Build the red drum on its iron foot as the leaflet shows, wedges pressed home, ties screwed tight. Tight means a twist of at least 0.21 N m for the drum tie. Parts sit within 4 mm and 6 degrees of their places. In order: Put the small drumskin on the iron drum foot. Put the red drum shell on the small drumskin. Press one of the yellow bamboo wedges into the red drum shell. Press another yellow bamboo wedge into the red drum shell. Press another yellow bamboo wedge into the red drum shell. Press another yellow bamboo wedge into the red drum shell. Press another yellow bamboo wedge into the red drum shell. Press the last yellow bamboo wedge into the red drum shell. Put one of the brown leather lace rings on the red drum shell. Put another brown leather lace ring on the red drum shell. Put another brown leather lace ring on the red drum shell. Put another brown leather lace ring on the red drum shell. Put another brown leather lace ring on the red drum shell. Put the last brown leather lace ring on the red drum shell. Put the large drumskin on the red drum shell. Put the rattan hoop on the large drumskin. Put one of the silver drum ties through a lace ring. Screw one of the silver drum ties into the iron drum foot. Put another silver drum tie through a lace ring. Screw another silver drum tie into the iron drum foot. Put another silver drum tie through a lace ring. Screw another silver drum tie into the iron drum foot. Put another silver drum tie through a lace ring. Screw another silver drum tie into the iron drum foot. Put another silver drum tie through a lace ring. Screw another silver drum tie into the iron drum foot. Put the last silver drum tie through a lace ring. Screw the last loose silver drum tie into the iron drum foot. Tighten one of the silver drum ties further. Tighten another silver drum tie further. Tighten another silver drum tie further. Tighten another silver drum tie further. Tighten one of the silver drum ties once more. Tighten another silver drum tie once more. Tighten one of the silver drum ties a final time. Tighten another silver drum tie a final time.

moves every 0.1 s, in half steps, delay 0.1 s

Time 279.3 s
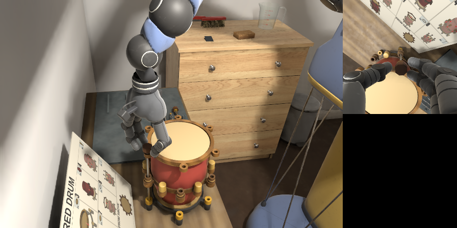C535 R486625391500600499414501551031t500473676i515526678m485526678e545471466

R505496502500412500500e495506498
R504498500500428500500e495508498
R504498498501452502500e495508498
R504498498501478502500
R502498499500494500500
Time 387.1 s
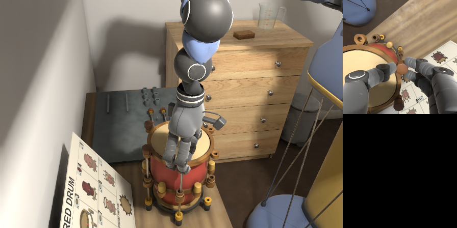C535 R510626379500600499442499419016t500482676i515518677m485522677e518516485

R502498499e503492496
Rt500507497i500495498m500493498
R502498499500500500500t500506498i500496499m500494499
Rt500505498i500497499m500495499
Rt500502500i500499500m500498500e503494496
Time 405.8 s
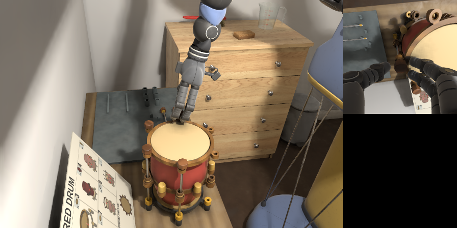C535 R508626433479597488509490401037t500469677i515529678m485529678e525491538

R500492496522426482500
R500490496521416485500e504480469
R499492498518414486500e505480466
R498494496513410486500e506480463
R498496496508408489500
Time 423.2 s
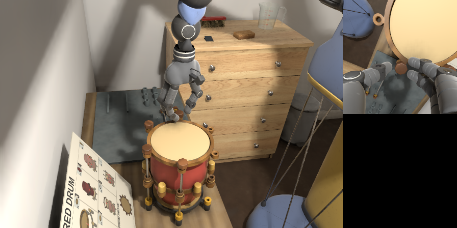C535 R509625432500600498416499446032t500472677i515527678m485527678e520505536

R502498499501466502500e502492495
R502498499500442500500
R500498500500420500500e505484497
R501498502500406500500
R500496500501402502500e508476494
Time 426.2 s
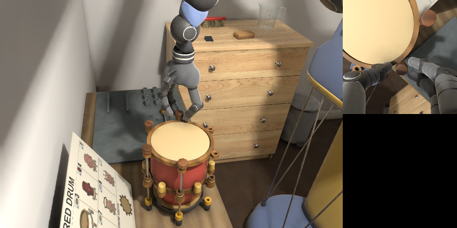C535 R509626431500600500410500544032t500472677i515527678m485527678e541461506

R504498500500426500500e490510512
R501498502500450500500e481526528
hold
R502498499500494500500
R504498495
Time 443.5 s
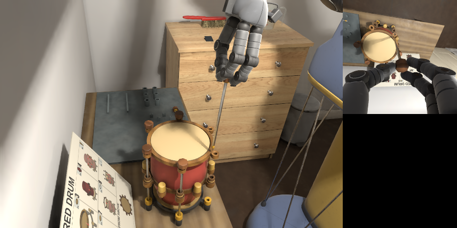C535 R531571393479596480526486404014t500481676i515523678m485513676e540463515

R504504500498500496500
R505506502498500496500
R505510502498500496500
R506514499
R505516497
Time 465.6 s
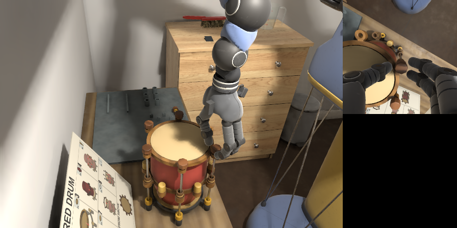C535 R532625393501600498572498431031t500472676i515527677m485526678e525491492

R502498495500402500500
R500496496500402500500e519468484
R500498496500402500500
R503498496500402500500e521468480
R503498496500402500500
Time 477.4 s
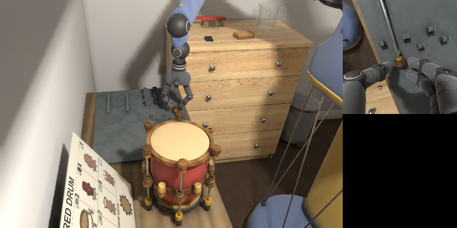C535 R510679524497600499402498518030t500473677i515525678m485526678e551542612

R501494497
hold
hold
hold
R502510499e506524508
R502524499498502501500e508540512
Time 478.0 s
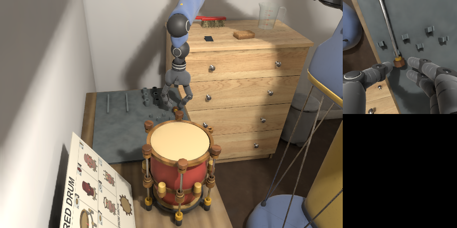C535 R509679524497600500402497518030t500473677i515525678m485526678e551544612

R503530501
R503522501500502500500
R506514499
hold
hold
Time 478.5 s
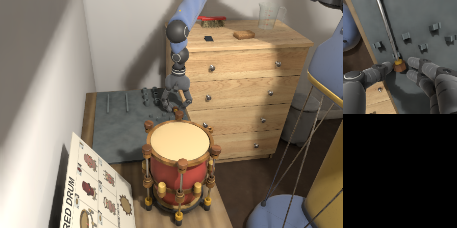C535 R510685524498600499402498520030t500473677i515525678m485526678e551548612

R502496499
hold
hold
hold
R504498498
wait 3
Rt500505500i500496500m500494500
hold
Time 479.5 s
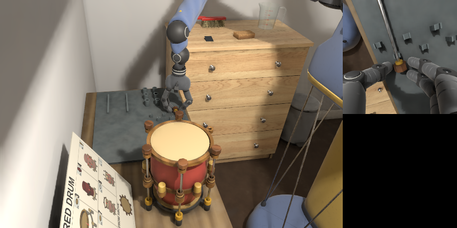C535 R510685524497600499402498520030t500473677i515525678m485526678e551548612

Rt500505500i500496500
Rt500501499i500501500m500499499
Rt500503498i500498499m500498499
Rt500502499i500499499m500499499
Rt500503500i500498500
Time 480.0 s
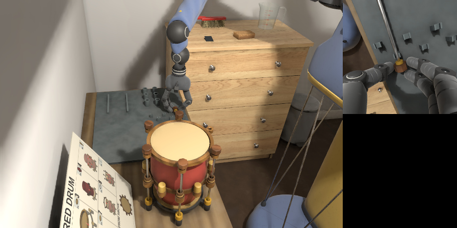C535 R510685524498600499402498520022t500477676i515523678m485520678e551548612

Rt500503500
Rt500503499
Rt500503499i500498499m500499500
Rt500504499i500497499
hold
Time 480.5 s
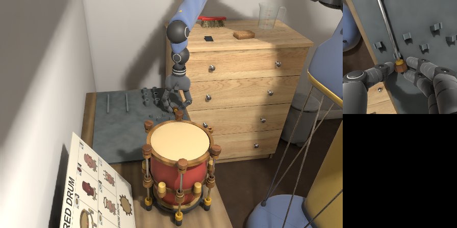C535 R510685524498600499402498520021t500478676i515522678m485519677e551548612

Rm500499500
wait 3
Rm500499500
Rt500504498
hold
Rt500505498i500496499m500499500
R502492499t500506498
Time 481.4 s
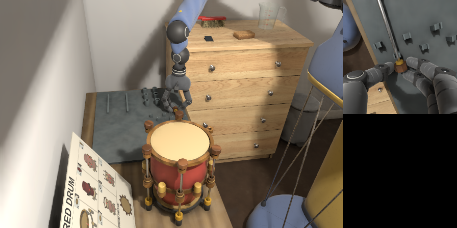C535 R510685524498600499402498520019t500478676i515522678m485517677e551548612

R502480499498500501500i500495499m500498499
R501462497496500500500t500507498
R503444496492500497500i500494498
R503428492487500497500t500503499i500494498m500501500
R505420484487500497500t500503499
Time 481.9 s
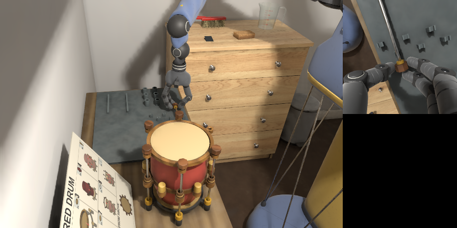C535 R510676524498600495402499520017t500480676i515523678m485516676e556545617

R505416475487500497500t500504499i500493498m500500501e524474521
R507418465487500497500m500499500e519476515
R507420456486500498500e514476511
R508426451487500497500t500505499i500492498m500498500
R508432446487498497500m500499500
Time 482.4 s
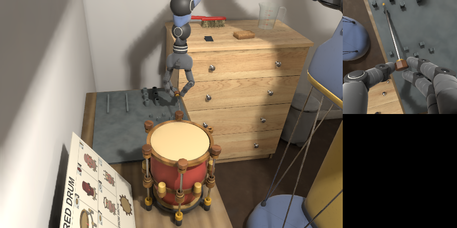C535 R511655515499598482402503520017t500480676i515523678m485516677e560538621

R510446445489500497500
R508452453490500498500t500504498i500494498
R509466464492500497500t500502499i500496499m500502501
R506478477495500498500
hold
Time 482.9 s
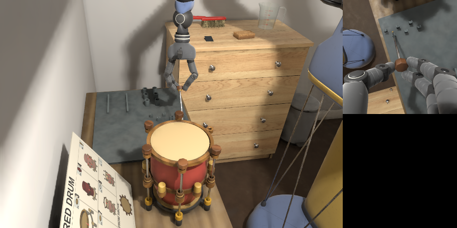C535 R513643503501597474402506519018t500479676i515523678m485516677e559536619

Rm500501500
hold
hold
Rt500504499i500493498m500498500
R504496498t500506498i500492497m500497499
R504482498
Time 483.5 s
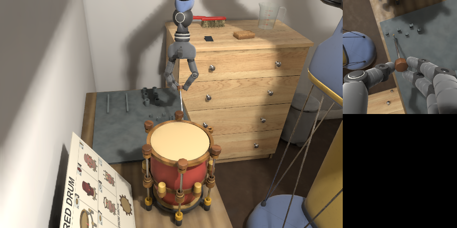C535 R513642502501596474402507519017t500480676i515523678m485516677e559536619

R502458499t500506498i500491497m500498499
R503438489501494502500e503470496
R507428474504484500500
R509428457508474503500t500507498m500499500
R512438440511464503500t500509497i500490497m500498499
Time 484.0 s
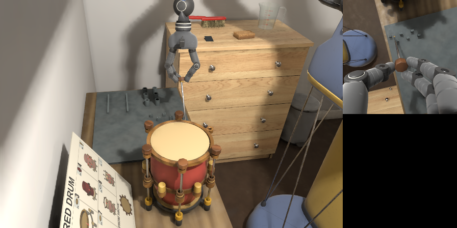C535 R514628498502597476400505509016t500480676i515523678m485514676e556528615

R515448434511458503500t500510497i500488497m500497499
R516448431512458505500t500511496i500487496m500496499e447428424
R516450435510460506500t500512495i500485495m500495498e459410420
R518448435511458508500t500513495i500483494m500495498e466404416
R517450437509458509500e474414419
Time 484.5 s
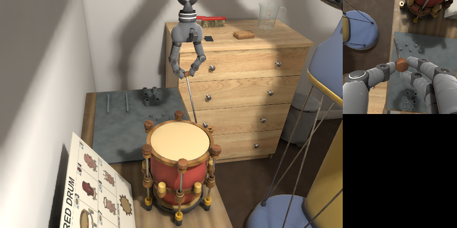C535 R517615481504599487404500470013t500482676i515523679m485511675e542508593

R516446435509460509500t500514495i500482494m500497499e476428422
R516448435507460510500e480442425
R515450434506458508500e490428424
R516448435505458509500e503416422
R518446435505460511500e503430431
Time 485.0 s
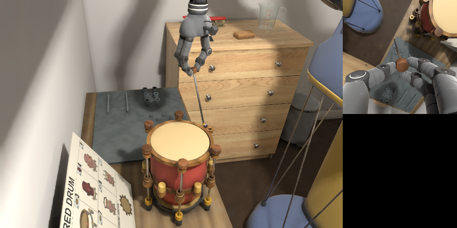C535 R520602464498600495423495436012t500482676i515523679m485510675e539486571

R519448436504460512500e500450439
R516450435502460513500e501458445
R516450435502460513500
R517448437502460513500i500481493
R516446435499458512500
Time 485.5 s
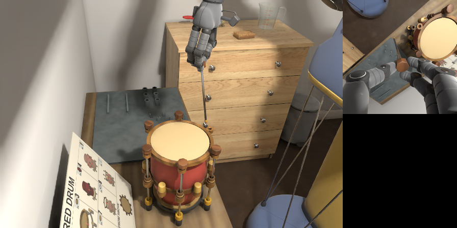C535 R524588447489599495453490412012t500482676i515523679m485510675e540472554

R518448435499458512500e513466464
R519450436497460513500e514466466
R518448435497460513500e513470473
R516448435495460512500e511478478
R515448436495460512500t500513495m500498500
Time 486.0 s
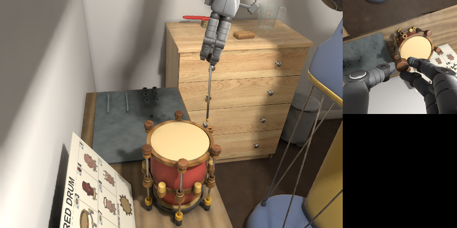C535 R528575429481597487491485402012t500482676i515523679m485510675e543463545

R514462448496466509500
R512488462496476506500
R507502478497486504500
hold
hold
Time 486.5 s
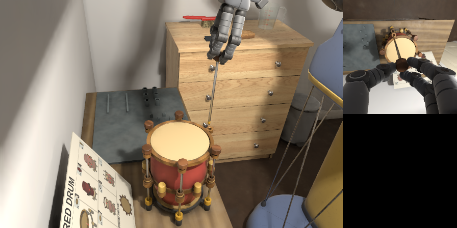C535 R529571421479596481511483402012t500482676i515523679m485510676e544461542

Rt500512495i500482493m500499499
hold
hold
hold
R503500496t500513495i500481493
hold
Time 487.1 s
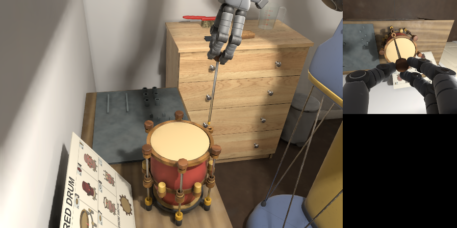C535 R530571421479596481511483402013t500482676i515523679m485511676e543462542

hold
hold
R506500499
R508506498501500497500
R506512499
R504516498
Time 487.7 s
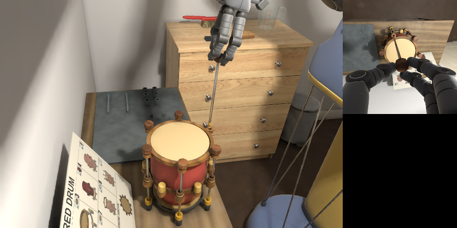C535 R530572420480596481511483402013t500482676i515523679m485511676e542463541

R504518498
R504522498e491512500
R504538498e485520497
R504554498e476532492
R503570496e468542490
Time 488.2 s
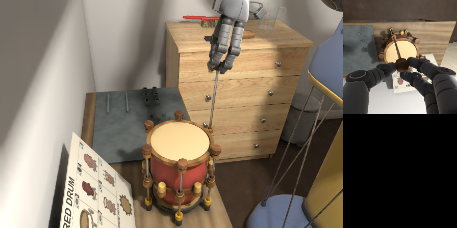C535 R530581421480596481511483402013t500482676i515523679m485511676e539467539

R503576496i500480493m500499500e467544488
R504572498e469544489
R504564498e471542492
R504564498e472544490
R504570498e469548489
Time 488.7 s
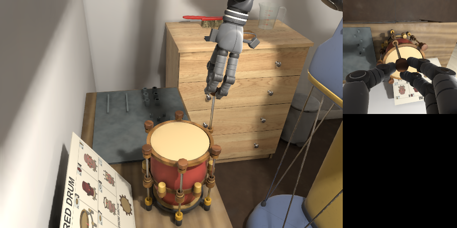C535 R530600420480596481510483402013t500482676i515523679m485511676e531478534

R504576498e469554487
R504578498e470554486
R504568498e474548489
R504552498e479540495
R504536498e485532497
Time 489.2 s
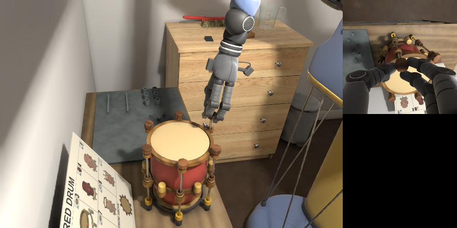C535 R530620420480596481510483402013t500482676i515523679m485511676e524490529

R505526497e488524499
R504514495e493516499
R505510497e496512500
Rt500512495m500500501
R503502496
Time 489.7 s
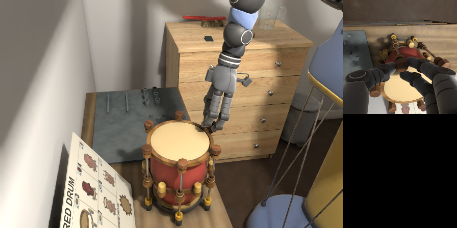C535 R531626420480596481510483402013t500482676i515523678m485511676e523492528

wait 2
Rt500506498i500490497
Rt500501500i500499500
Rt500499500i500501500m500502500
Rt500497500i500503500m500503500
Rt500497500i500504500m500505500
Rt500492500i500508500m500513501
R504496498t500489500i500506500m500515501
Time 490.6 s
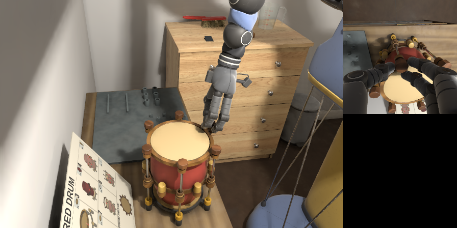C535 R531627420480596481510483402021t500477677i515527679m485515677e523493527

Rt500492500i500502500
Rt500497500i500499499
Rm500503500
R504496498507488496500
R503494496518466491500
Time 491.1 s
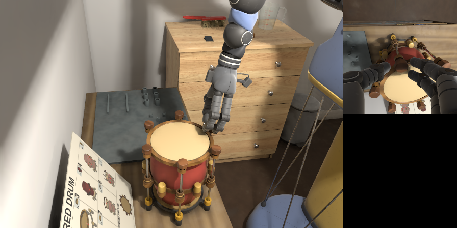C535 R531626420480596481511483402038t500469677i515530678m485529678e523492527

R504494494524444490500e504484473
R504492494526424489500
R503492496524414490500e509476464
R503492496518410491500e510476468
R501494497513410491500e510478470
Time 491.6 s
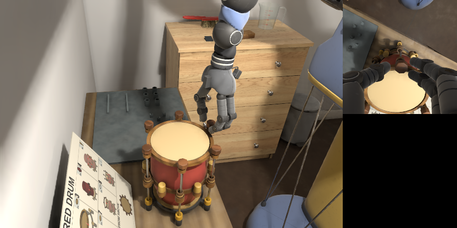C535 R531625419496600494567498426038t500469677i515529678m485529678e525486518

R501494497509408495500
R500496496504406498500e510480479
R500498496502404499500
R502498495500404500500e513478482
R502498495501404502500
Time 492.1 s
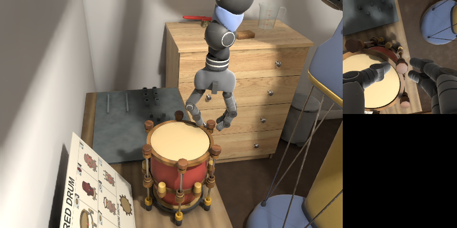C535 R531625419502600499600498504038t500469677i515529678m485529678e528480512

R504496494499402503500e513476482
R504496494500400500500
R503498496500400500500e515476481
R505500497500400500500
R505496497500400500500e519474479
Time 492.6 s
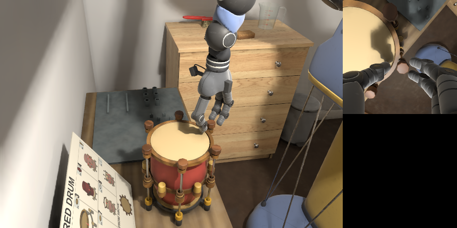C535 R531625418501600500557499582038t500469677i515530678m485529678e533472506

R505496497500400500500
R504496495498400501500e519474479
R505498497500398500500
R506498499500398500500
R506498499500400500500e519478481
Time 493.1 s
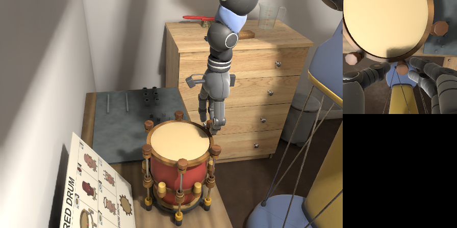C535 R532625417501600500467500594038t500469677i515530678m485529678e538465500

R506498499498400501500
R504496500500400500500e523476479
R505496502500400500500
R505498502500400500500e522478477
R504498503500400500500
